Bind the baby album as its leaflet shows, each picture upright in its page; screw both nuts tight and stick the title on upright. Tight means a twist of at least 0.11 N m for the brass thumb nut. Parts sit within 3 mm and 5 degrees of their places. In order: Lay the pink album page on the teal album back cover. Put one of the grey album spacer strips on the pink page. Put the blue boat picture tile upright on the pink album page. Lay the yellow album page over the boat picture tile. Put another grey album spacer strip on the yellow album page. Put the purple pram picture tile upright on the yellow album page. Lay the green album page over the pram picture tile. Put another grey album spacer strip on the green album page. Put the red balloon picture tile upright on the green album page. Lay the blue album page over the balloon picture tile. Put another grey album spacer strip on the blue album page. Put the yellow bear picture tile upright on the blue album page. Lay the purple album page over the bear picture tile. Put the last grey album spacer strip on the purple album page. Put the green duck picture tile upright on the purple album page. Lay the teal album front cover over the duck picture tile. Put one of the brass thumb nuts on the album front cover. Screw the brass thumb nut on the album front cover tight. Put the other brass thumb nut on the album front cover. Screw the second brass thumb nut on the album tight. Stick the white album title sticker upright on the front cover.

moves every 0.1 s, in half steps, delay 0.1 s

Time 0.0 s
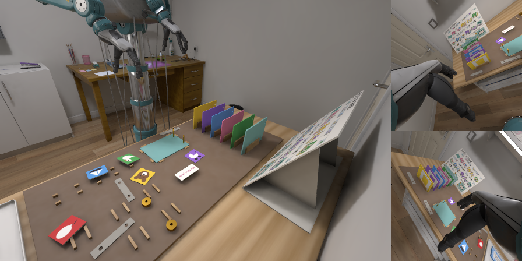C531 R440538419500600500590500457096t515488623i521606624m504606625e352468450 L474527496500600500410500543096t515512623i521394624m504394625e452486580

hold
Le516498499
Le539494499
Le554492497
Le558488494
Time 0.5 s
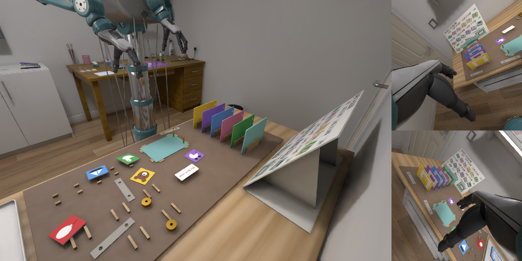C531 R440538419500600500590500457096t515488623i521606624m504606625e352468450 L474527496500600500410500543096t515512623i521394624m504394625e456486580

Le545490493
hold
hold
hold
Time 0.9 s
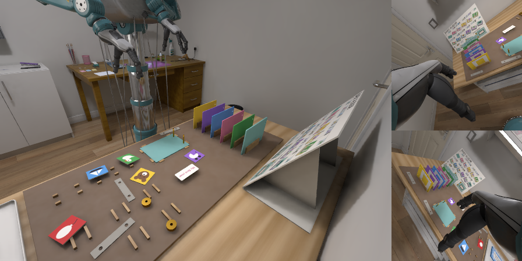C531 R440538419500600500590500457096t515488623i521606624m504606625e352468450 L474527496500600500410500543096t515512623i521394624m504394625e465484579

B501497497
B504488490
B507476480
B511463469
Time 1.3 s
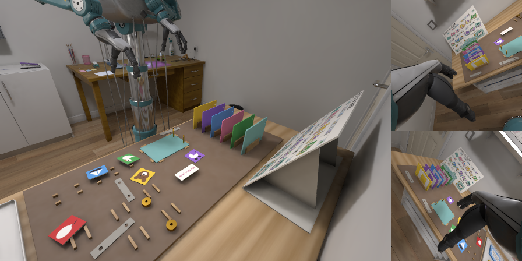C531 R437537416500600499589500455096t515488623i521606624m504606625e350468449 L473527492500600500411500545096t515512623i521394624m504394625e465484576

B513453461
B515446455
B516443452
B516443451
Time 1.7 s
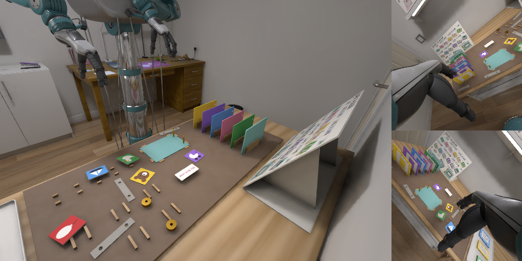C531 R417538391500600500583500444096t515488623i521606624m504606625e337468436 L463527462500600500417500556096t515512623i521394624m504394625e466484550

B515445453
B513450457
B511458464
B509468473
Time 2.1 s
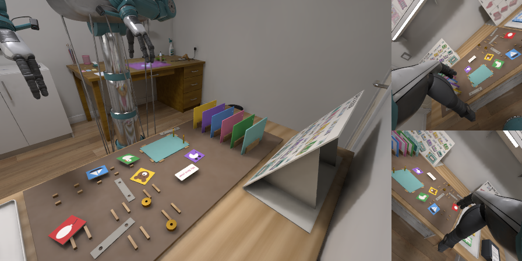C531 R392538367500600500574500433096t515488623i521606624m504606625e318468424 L447527431500600500426500567096t515512623i521394624m504394625e462484517

B506480483
hold
hold
hold
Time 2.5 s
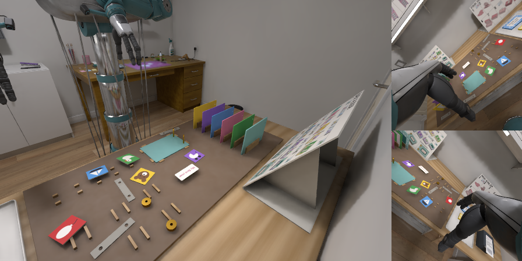C531 R383538361500600500571500430096t515488623i521606624m504606625e310468419 L441527422500600500429500570096t515512623i521394624m504394625e459484504

hold
hold
hold
hold
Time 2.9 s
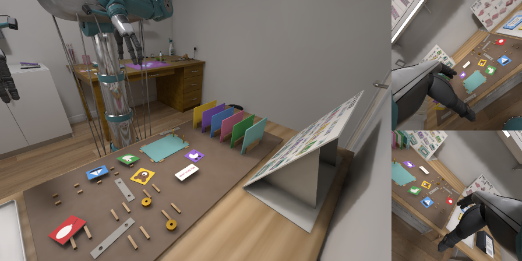C531 R384538362500600500571500430096t515488623i521606624m504606625e311468420 L441527423500600500429500570096t515512623i521394624m504394625e460484505

hold
R526498493500492500500 L527498509500506500500
R552500481500482500500 L555496515500514500500
R579498472500472500500 L582496522500520500500
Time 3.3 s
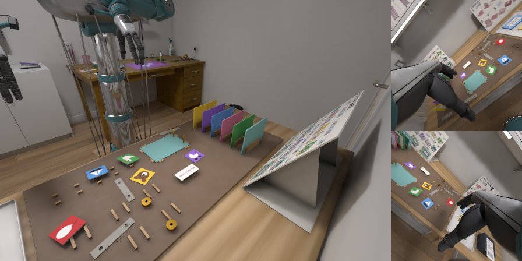C531 R387538361500600500574500433096t515488623i521606624m504606625e311469418 L445527425500600500431500573096t515512623i521394624m504394625e461484506

R596498468500466500500 L599496526500524500500
R602496467500464500500 L605494529500526500500e596458555
R602496467500462500500 L603492530500526500500
R602496467500462500500 L605492529500526500500
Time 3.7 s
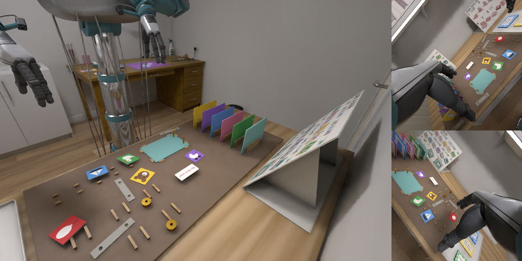C531 R407538354499600500588500453096t515488623i521606624m504606625e323470401 L465525430500600500445500584096t515512623i521394624m504394625e479478517

R602498467501464497500 L605494529500526500500
R600498468501464497500 L606494530499526503500
R597496467499466498500 L605494531501526502500
R580496473500472500500 L603494530500526500500
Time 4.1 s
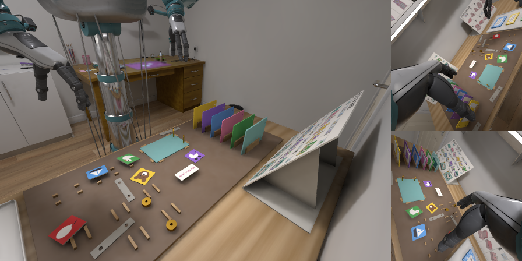C531 R429537347500600500598500479096t515488623i521606624m504606625e343470387 L488524437500600500463500593096t515512623i521394624m504394625e495465529

R559496482500478500500 L603494530500526500500
R531498490499488498500 L603494530500526500500e547430518
L598494528498526501500
L583494523498520501500
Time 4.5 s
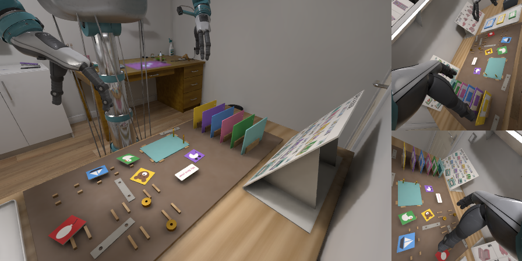C531 R440537344500600500600500492096t515488623i521606624m504606625e359468382 L510523443500600500482500598096t515512623i521394624m504394625e505451535

L560494517500514500500
L531498509
L509500504
hold
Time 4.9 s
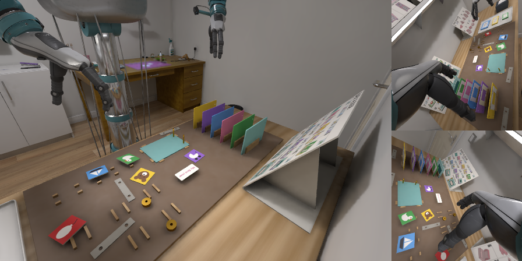C531 R440537344500600499600500492096t515488623i521606624m504606625e359468382 L521522447500600500491500600096t515512623i521394624m504394625e509443535

hold
hold
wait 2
R500498500 L500498500500502500500
Re498508501
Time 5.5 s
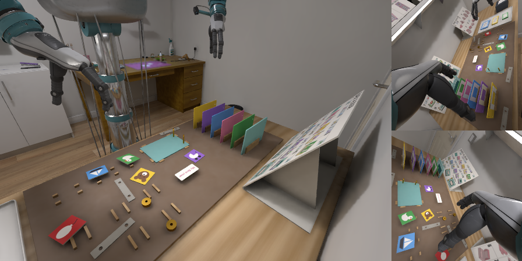C531 R440537344500600499600500492096t515488623i521606624m504606625e359468382 L521522447500600500491500600096t515512623i521394624m504394625e509443535

L502500499500500500500
Re496512498 Le502506503
hold
Re492514495 Le503508505
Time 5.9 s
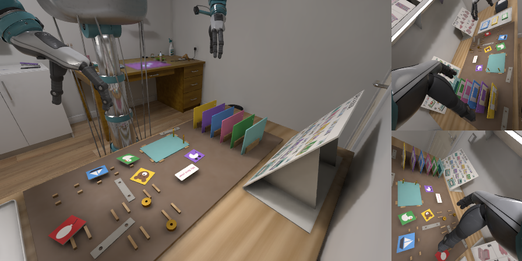C531 R440537344500600499600500492096t515488623i521606624m504606625e359470383 L521522447500600500491500600096t515512623i521394624m504394625e510444535

Re492516495 L500498500e503510505
Re491520494 Le503514508
Re491518494 Le504512507
Re491520494 Le504514507
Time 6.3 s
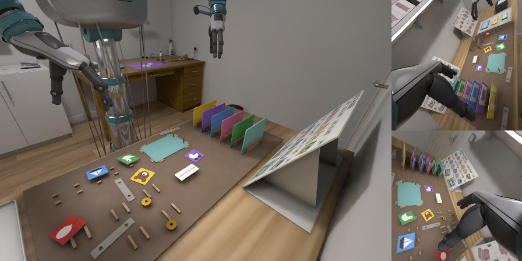C531 R440537344500600499600500492096t515488623i521606624m504606625e357473382 L521522447500600500491500600096t515512623i521394624m504394625e510446536

Re491520494 L500498500e504514507
Re491522494 Le504516507
Re493522493 Le504518507
Re492524491 Le504520507
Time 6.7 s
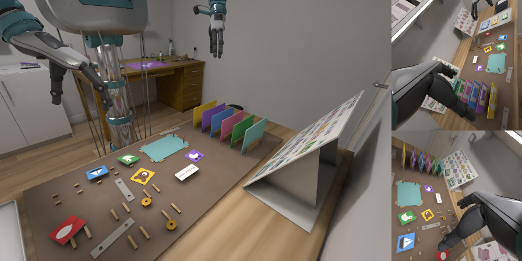C531 R439537344500600499600500492096t515488623i521606624m504606625e355478380 L521522447500600500491500600096t515512623i521394624m504394625e511449538

Re492526491 Le504520507
Re492528491 Le504522507
R500498500e494528490 Le504522507
Re494530490 Le504524507
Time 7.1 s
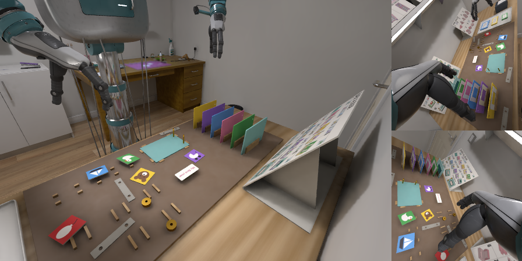C531 R440537344500600499600500492096t515488623i521606624m504606625e353483378 L521522447500600500491500600096t515512623i521394624m504394625e512454539

Re495530489 Le504526507
Re495530489 Le504526507
Re495528489 Le503524505
Re497528488 Le505524504
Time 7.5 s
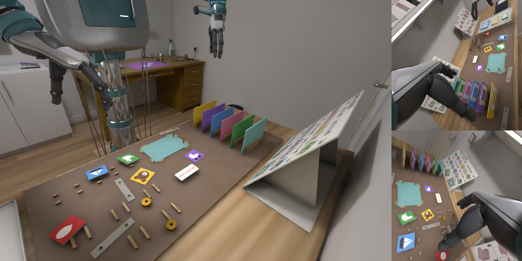C531 R440537344500600499600500492096t515488623i521606624m504606625e352490376 L521522447500600500491500600096t515512623i521394624m504394625e513459541

Re497530488 Le505526504
Re499530487 L500500500e505528504
Re499530487 Le504528502
Re501530487 Le504528502
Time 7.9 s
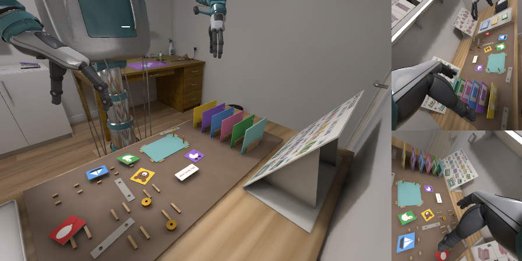C531 R439537344500600499600500492096t515488623i521606624m504606625e351496374 L521522447500600500491500600096t515512623i521394624m504394625e513465542

Re501530487 Le504528502
Re501528487 Le504528502
Re501528487 Le504528500
Re503528486 Le504528500
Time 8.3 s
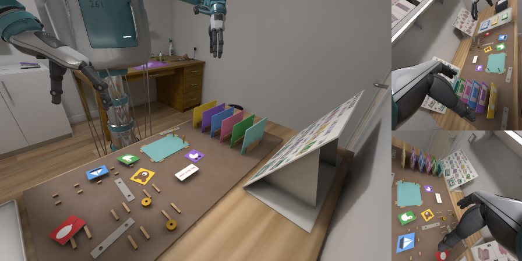C531 R440536344500600499600499492096t515488623i521606624m504606625e351502371 L521522447500600500491500600096t515512623i521394624m504394625e514471543

Re503528486 Le504530500
Re505528485 Le504530500
Re506530487 Le506530499
Re506530487 Le505530497
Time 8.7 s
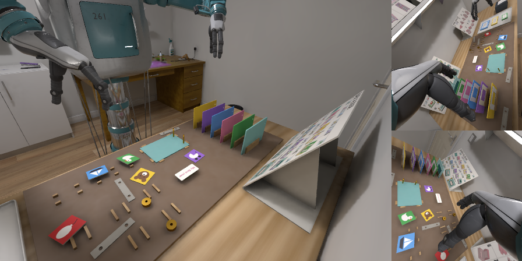C531 R440536344500600499600500492096t515488623i521606624m504606625e351508368 L521522447500600500491500600096t515512623i521394624m504394625e515477543

Re508528486 Le505530497
Re508526486 Le505530497
Re508526486 Le507530496
Re508526486 Le506530494
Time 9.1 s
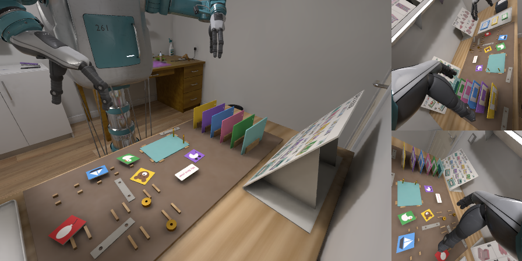C531 R440536344500600499600499492096t515488623i521606624m504606625e353515365 L521522447500600500491500600096t515512623i521394624m504394625e516483542

Re509526485 Le506530494
Re509526485 Le507530493
Re511526484 Le507530493
Re512526485 Le509532492
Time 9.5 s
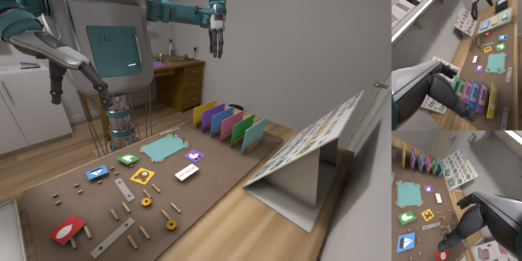C531 R440537344500600499600500492096t515488623i521606624m504606625e354520362 L521522447500600500491500600096t515512623i521394624m504394625e518490541

Re512526485 Le508530490
Re514526484 Le508530490
Re514526484 Le510532489
Re514524484 Le509532487
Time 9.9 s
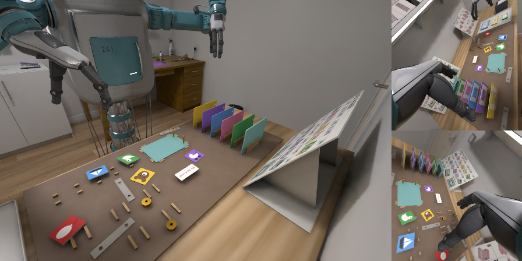C531 R440537344500600499600500492096t515488623i521606624m504606625e357526359 L521522447500600500491500600096t515512623i521394624m504394625e520496539

Re514524484 Le509530487
Re514522484 Le509528487
R500502500e513520487 L500502500e508524490
Re511516488 Le508520490
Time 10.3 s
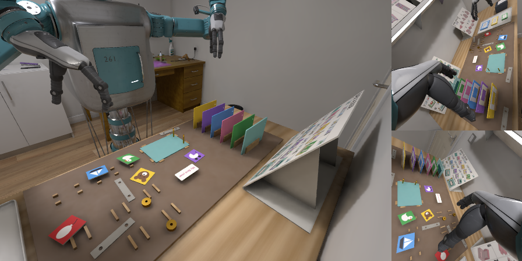C531 R440536344500600499600499492096t515488623i521606624m504606625e360531356 L521522447500600500491500600096t515512623i521394624m504394625e522503536

Re510514489 Le506518491
Re511512491 Le506518491
Re509512492 Le506516491
hold
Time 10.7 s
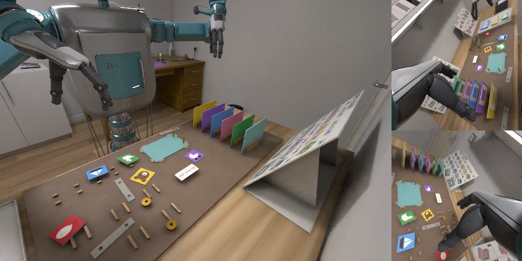C531 R440537344501600499600499491096t515488623i521606624m504606625e362534353 L521522447500600500491500600096t515512623i521394624m504394625e523507534

Re507508493 L500502500e505512492
Le505512492
hold
hold
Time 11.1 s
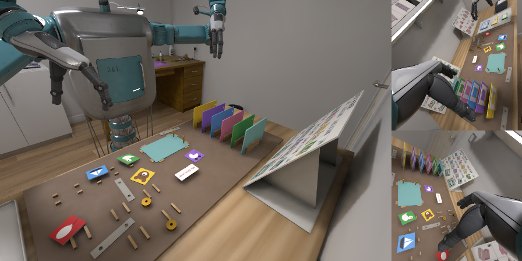C531 R440537344500600500600499492096t515488623i521606624m504606625e363536352 L521522447500600500491500600096t515512623i521394624m504394625e524510533

R500502500e503504498 Le501506497
Re505506497
hold
hold
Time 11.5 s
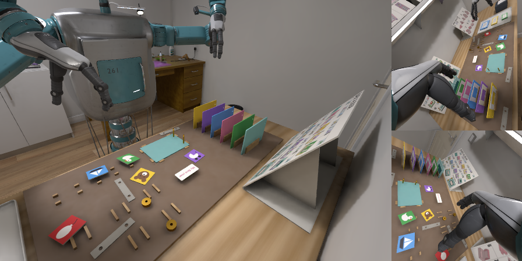C531 R440537344500600500600500492096t515488623i521606624m504606625e364537352 L521522447500600500491500600096t515512623i521394624m504394625e524511532

R498500501
hold
hold
R500504500 L500504500
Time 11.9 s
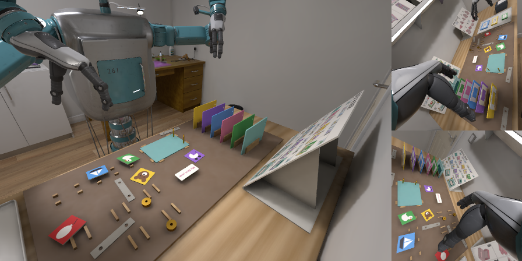C531 R440537344501600500600499492096t515488623i521606624m504606625e364537351 L521522447500600500491500600096t515512623i521394624m504394625e525511532

R500514500e498510497 L502514499e505522492
R502530499501500502500e497524492 L502530499e509548485
R502546496e496538490 L502546496501500502500e511564484
R502554496e493546493 L502556496e510564489
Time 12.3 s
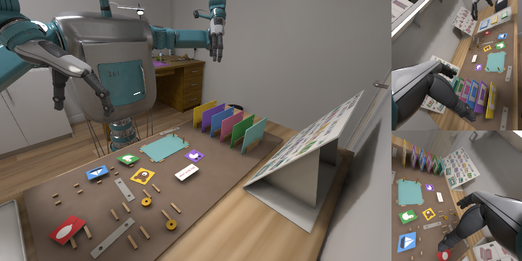C531 R440542344500600500600500492096t515488623i521606624m504606625e363540351 L521527447500600500491500600096t515512623i521394624m504394625e525516531

R500554500e491546494 L500556500e509562492
R500546500e495542492 L501546502e509556492
R500542500e496540490 L500542500e510552489
R500542500e498540489 L499540498e510550489
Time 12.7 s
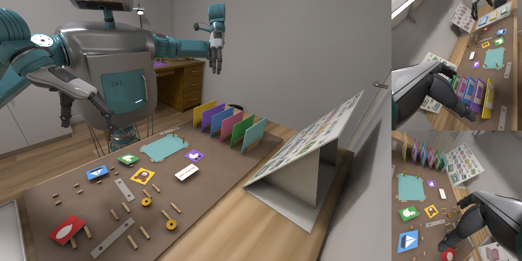C531 R440552344500600500600500491096t515488623i521606624m504606625e362549349 L521538446500600500491500600096t515512623i521394624m504394625e527529529

R500540500e498540489 L500540500e511550491
R498538501e497538488 L498540501e511550491
R498532501e499534487 L499534503e512550485
R498518501e500522488 L498518504e511538484
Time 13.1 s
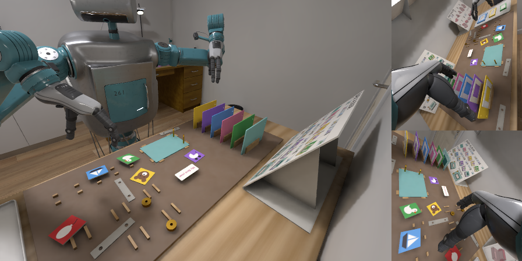C531 R440561344500600500600500492096t515488623i521606624m504606625e361558347 L521546446500600500491500600096t515512623i521394624m504394625e529540527

R498504501499500498500e499506494 Le505518490
Re497498499 L498498501
hold
L502504499500500500500
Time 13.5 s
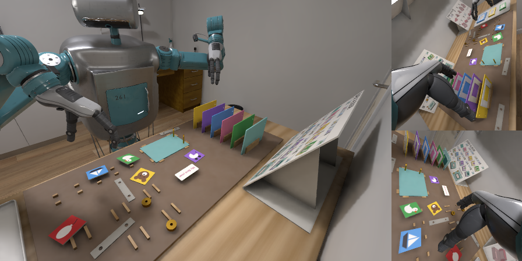C531 R439562344501600499600499492096t515488623i521606624m504606625e361560345 L521547447500600500491500600096t515512623i521394624m504394625e531545525

R502502499
R500496500t500504501i500495501m500495500 L500500500
R500488500t500510501i500490501m500489500
R500484500t500511501i500488501m500488500
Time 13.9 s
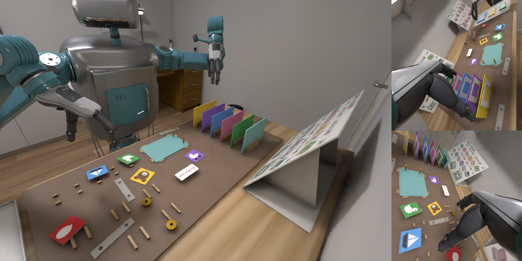C531 R439561344500600499600499492096t515490624i521603625m504604625e361560345 L521547447500600500491500600096t515512623i521394624m504394625e531545525

Rt500512500i500488500m500488500
Rt500512500i500489500m500488500
Rt500512500i500489500m500488500
Rt500513500i500489500m500488500
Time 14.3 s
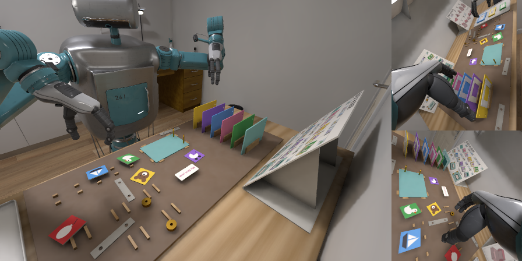C531 R439560344501600499600499492068t515505624i521587626m504588625e362559345 L521547447500600500491500600096t515512623i521394624m504394625e531545525

Rt500512500i500489500m500488500
R504502500t500511500i500488500m500488500
R517506501505506497500t500510500i500488500m500488500
R538510500512514493500t500509500i500494500m500495500e516508499
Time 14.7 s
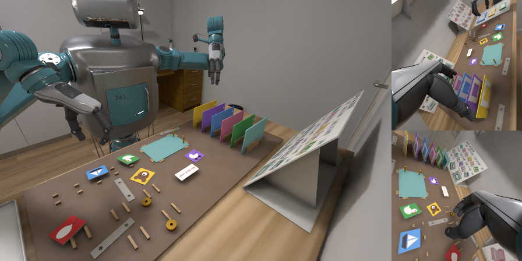C531 R440560344501600500600499491040t515519624i521574626m504574625e362559345 L521547447500600500491500600096t515512623i521394624m504394625e531545525

R562518501518524487500t500503500i500495500m500495500e524512501
R583524505523532483500t500503500m500497500e534520502
R602530509529536479500t500501500m500499500e544526506
R620534514535540473500t500508498i500494498m500497499e549530507
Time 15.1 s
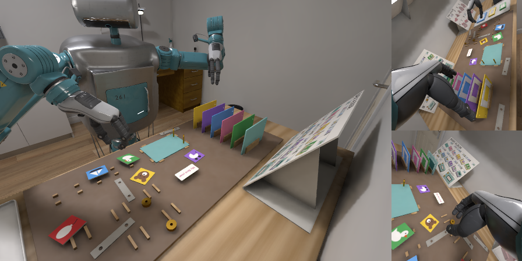C531 R455564346512598514596493472028t515524625i521567626m504567625e368562345 L521547447500600500491500600096t515512623i521394624m504394625e531545525

R630538523537542469500t500502500i500499500m500499500e554532511
R636538533539542468500t500504499i500497499m500498499e559534515
R637536546543538466500t500498501i500503501m500501501e562534520 L500500500
R634534563543530463500i500502500m500501500e563534525
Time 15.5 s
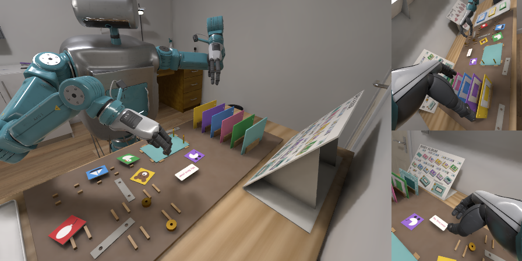C531 R480571351534589531583487445022t515528624i521565625m504566625e380568347 L521547447500600500491500600096t515512623i521394624m504394625e531545525

R624530578543524463500e560532528
R610526589542516465500e560530531
R595520599539508468500e555526532
R578516602537502472500e551524532
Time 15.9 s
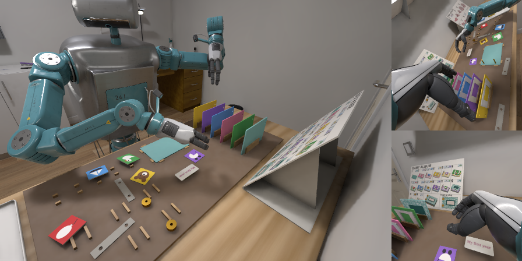C531 R510577370562561550568490427025t515527625i521567625m504567625e394574353 L521547447500600500491500600096t515512623i521394624m504394625e531545525

R560512599533496474500e542520530
R543510591529494479500e533516526
R528506575522492486500e525512522
R518504555515494490500e520508516
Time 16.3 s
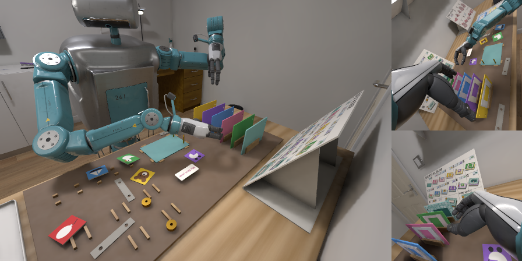C531 R522578391568537563569496428025t515527625i521567625m504567625e403578359 L521547447500600500491500600096t515512623i521394624m504394625e531545525

R510502531508496495500
hold
hold
R501502502
R514510515
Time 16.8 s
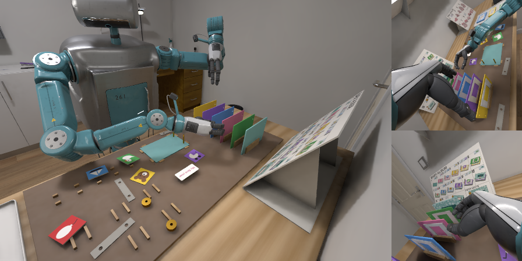C531 R524578397568531567571498429025t515527625i521567625m504567625e406579361 L521547447500600500491500600096t515512623i521394624m504394625e531545525

R528516530502500499500
R533518534
R530514529
R518508517
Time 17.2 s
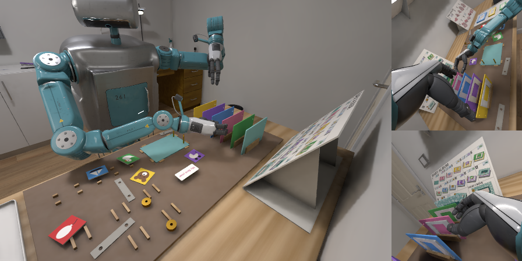C531 R529581402568530567571498429025t515527625i521567625m504567625e411582366 L521547447500600500491500600096t515512623i521394624m504394625e531545525

hold
hold
hold
Rt500504500i500498500m500498500
Rt500506500i500496500m500495500
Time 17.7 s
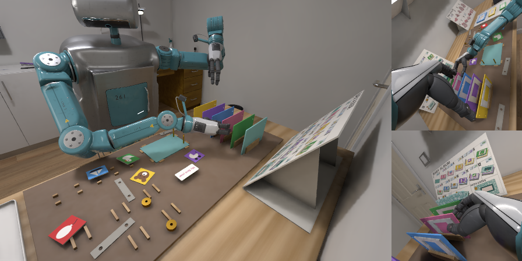C531 R531582404568531567571498429025t515527625i521567625m504567625e413583369 L521547447500600500491500600096t515512623i521394624m504394625e531545525

hold
Rt500505500i500496500m500495500
Rt500505500i500496500m500495500
Rt500505500i500496500m500495500
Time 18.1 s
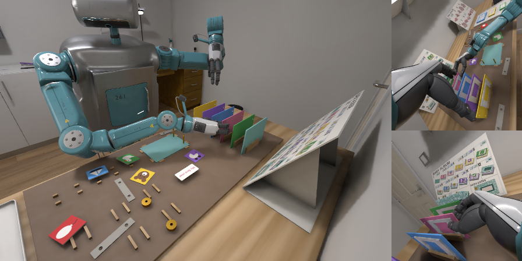C531 R531582404568531567571498429013t515533625i521562625m504561625e413583369 L521547447500600500491500600096t515512623i521394624m504394625e531545525

Rt500505500i500496500m500495500
Rt500505500i500496500m500495500
Rt500505500i500496500m500495500
Rt500501500i500495500m500499500
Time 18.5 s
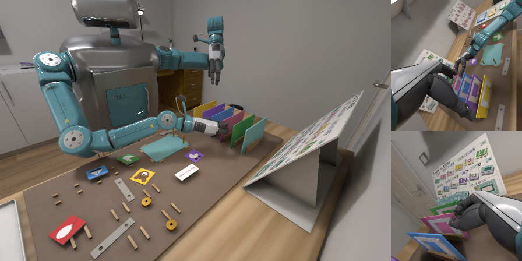C531 R531582404568531567571498429003t515538625i521557625m504556626e413583369 L521547447500600500491500600096t515512623i521394624m504394625e531545525

Rt500500499i500495500m500500499
Rt500506498i500498499m500497499
R500496500t501516495i499494497m500494498
R500476500t502525491i499489495m500492497
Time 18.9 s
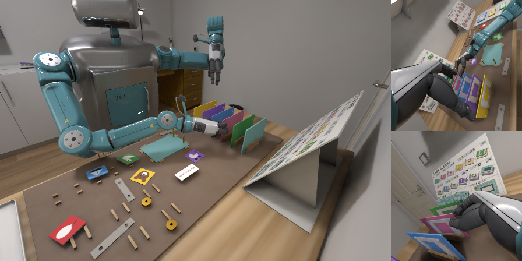C531 R531582404568531567571498429002t515538625i521554626m504555625e413583369 L521547447500600500491500600096t515512623i521394624m504394625e531545525

R497452495t503525490i499486494m501491496e506472480
R475446475m501490495
R451454453t503521491i499485493
R435466434
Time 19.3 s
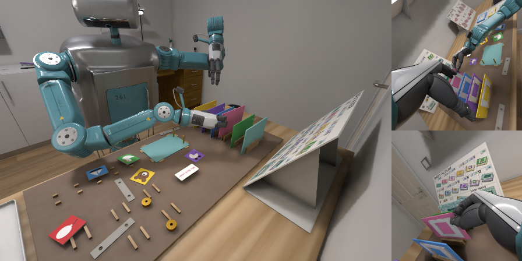C531 R527573400568531567571498429000t515543624i521555625m505555626e412578365 L521547447500600500491500600096t515512623i521394624m504394625e531545525

R427472428e422466440
R423478426
R424480427502498503500
R428488439512498511500
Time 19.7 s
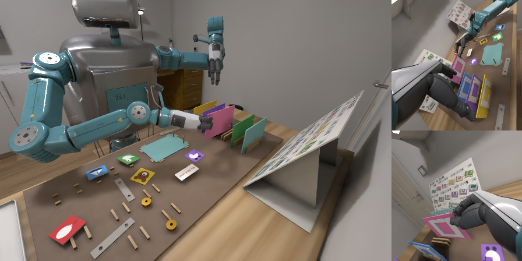C531 R512567385568531567570498429000t515543624i521555625m504554626e396572352 L521547447500600500491500600096t515512623i521394624m504394625e531545525

R434496454522500519500
R447504472525502525500e450456477
R457510484526502526500
R467512492526500526500
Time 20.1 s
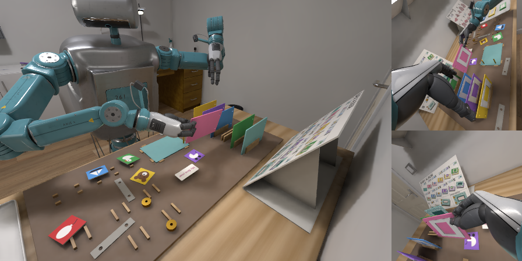C531 R499566376564530571569519430000t515543624i521555625m504554626e382563345 L521547447500600500491500600096t515512623i521394624m504394625e531545525

R469512496526500526500
R472512496527500528500
R473512498529502527500
R473514498528502525500
